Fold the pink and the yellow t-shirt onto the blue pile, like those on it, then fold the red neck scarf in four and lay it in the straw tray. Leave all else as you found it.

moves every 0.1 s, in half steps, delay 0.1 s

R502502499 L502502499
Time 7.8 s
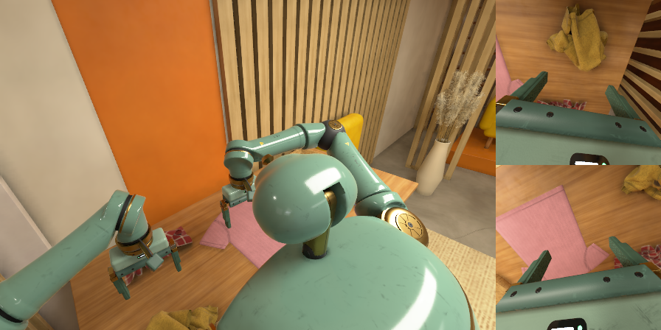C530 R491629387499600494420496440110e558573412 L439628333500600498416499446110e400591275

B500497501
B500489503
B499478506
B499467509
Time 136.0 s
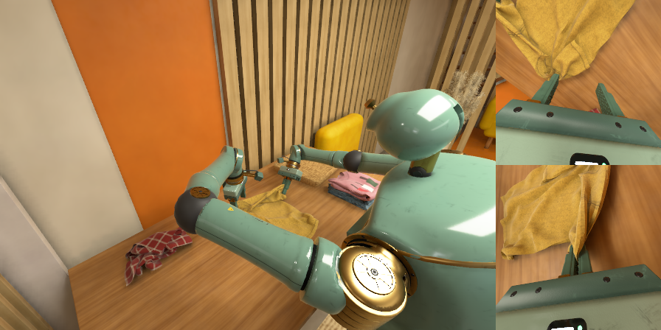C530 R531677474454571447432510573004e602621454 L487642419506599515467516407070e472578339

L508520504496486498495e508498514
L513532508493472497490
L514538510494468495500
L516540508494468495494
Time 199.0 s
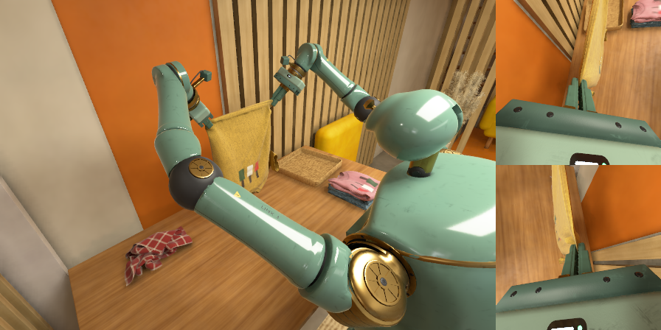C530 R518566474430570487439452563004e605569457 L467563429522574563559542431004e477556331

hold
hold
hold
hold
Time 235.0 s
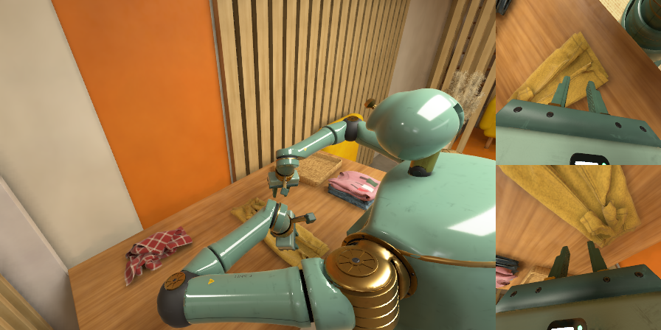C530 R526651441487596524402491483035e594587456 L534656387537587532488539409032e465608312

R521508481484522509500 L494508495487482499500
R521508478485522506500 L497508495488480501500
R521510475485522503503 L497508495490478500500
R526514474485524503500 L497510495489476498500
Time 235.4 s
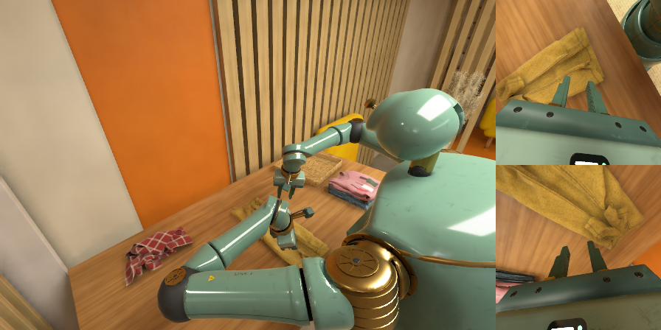C530 R530651436485598515401485502035e599590458 L533656386533590529502530405032e465607314

R526514471485524503500 L498510494489476498500
R526512471484522502500e517528507 L500510493489478498500
R527512469484522502503 L500512493490478500500
R530516466485524503494 L498512494490476500500
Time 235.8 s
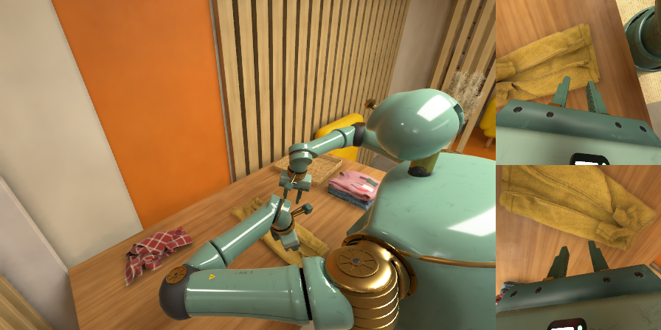C530 R536652429485599505404484522038e604596460 L532656385529592527520522405032e465608315

R531518464485524503500 L500510493489476498500
R531520461485524503500 L501510492489478498500
R531522461485524503500 L501514492489478498500
R531522461485522503500 L501514492489478498500
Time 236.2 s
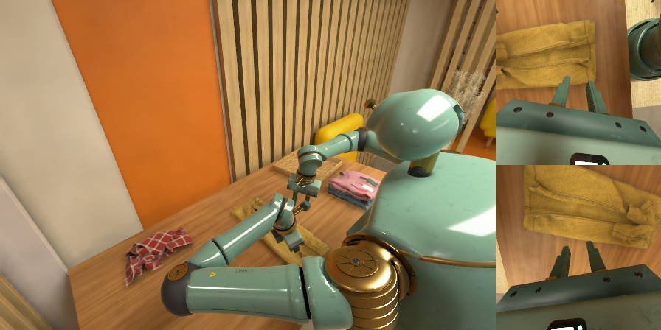C530 R543654420482598497410485542032e609602461 L532657384526593524538513408032e465608317

R534526459484522502500 L503514493490478500500
R534528459484524502500 L503514493490476500500
R533528457483524504500 L504516492489476498500
R532530455483522504500 L504516492489478498500
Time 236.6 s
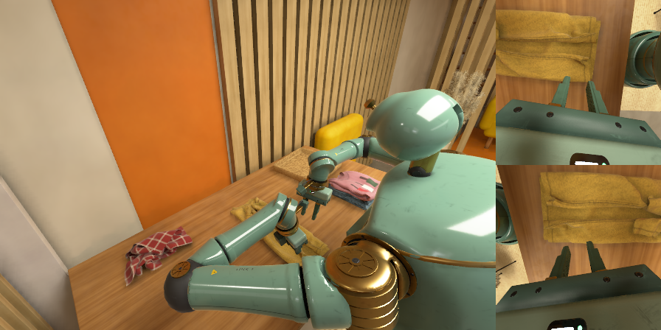C530 R550658412480597490418489557032e613608461 L532658383523595521552506415032e466609319

R535532453485522503500 L505518494489478498500
R535532456485522503500 L505518494490478500500
R520524473491514501500 L503514498493486500500
R509514491497504500500 L502510499
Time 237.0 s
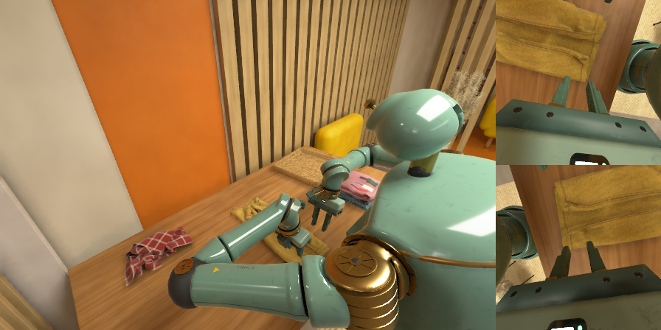C530 R557662402474595483430494571032e620618460 L532660382521596517566499425032e467610322

hold
hold
R511540492 L508542494
R522570482 L514572488
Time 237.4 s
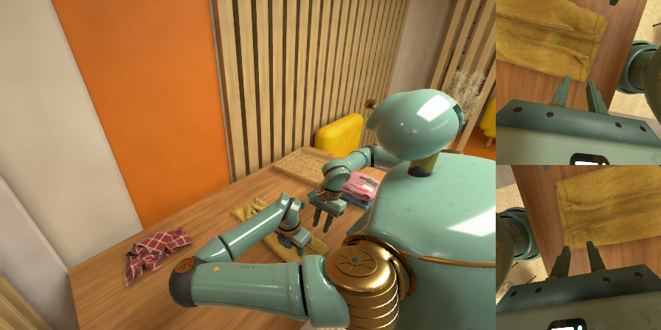C530 R557663402475595483430494571032e620619460 L532661382521596517566499425032e467610322

R522572482 L513574491
R515560487 L509560496
R510550493 L508550497
R505540497e512522489 L504540499
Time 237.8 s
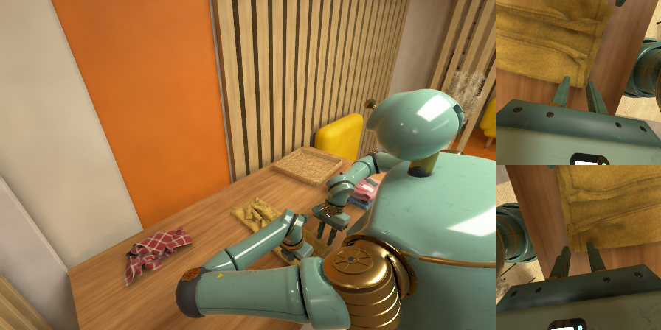C530 R561677398475595483429494571032e625627457 L535675380521596517566499425032e469619321

R502534496 L502534499
R500530497 L500530497
R500524500 L499524498
R500518500 L500518500
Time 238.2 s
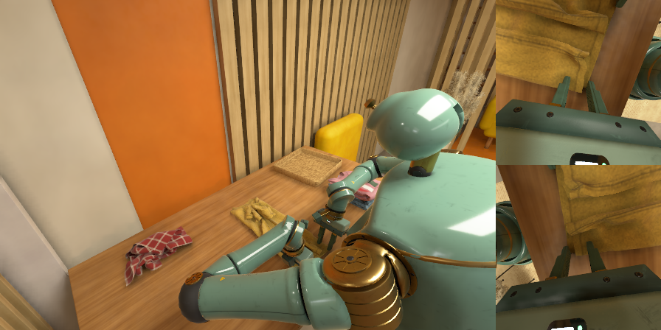C530 R562682398475595483429494571031e626630456 L535680380521596517566499425032e470622320

hold
hold
R498512501500500500495 L498512501500500500495
R497512502500500500490 L498512504500500500490
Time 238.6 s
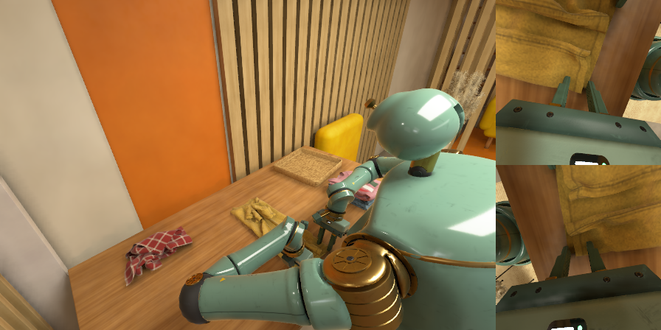C530 R561682398475595483429494571030e627630455 L535680380521596517566499425031e470622320

R497512502 L498512504
R497512502499500498493 L497512502500500500493
R496512505 L497512502
R498512504500500500496 L498512504500500500495
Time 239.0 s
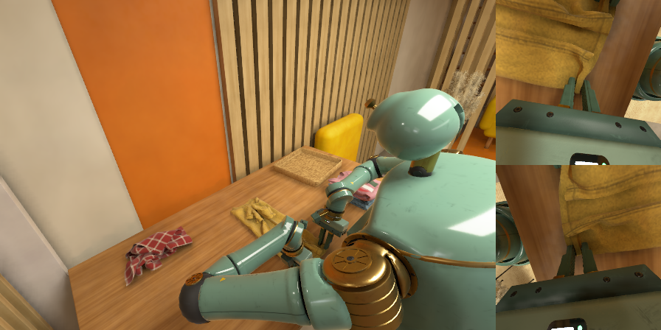C530 R561682398475595483429494571014e626630456 L535680381521596517566499424015e470621320

R498512504 L496512505
R498512504500500500496 L498512504500500500497
R496512505 L495510503
R497514502 L495510503
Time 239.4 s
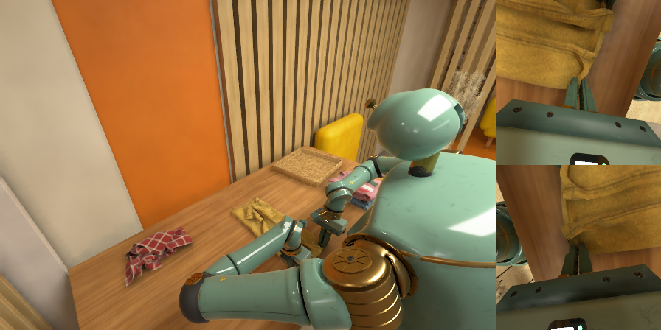C530 R560682399475595483429494571005e626629456 L534680382521596517566499424006e470621320

R497514502
R496512505 L497512502
hold
hold
